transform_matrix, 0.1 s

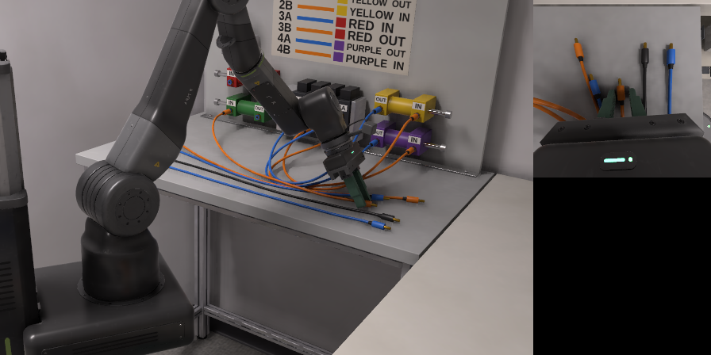R 599 5 15, 32 -38 -87, -76 -65 0, 24. Base. Camera -150 -1106 565, 39 85 -36, 91 -41 4
matrix: 0.565 -0.758 0.324 0.599 -0.657 -0.652 -0.379 0.005 0.499 0.001 -0.867 0.015; gripper: 0.024
base: 0.000 0.000 0.000

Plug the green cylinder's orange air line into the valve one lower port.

matrix: 0.565 -0.758 0.326 0.599 -0.657 -0.652 -0.377 0.005 0.499 -0.001 -0.867 0.016; gripper: 0.000
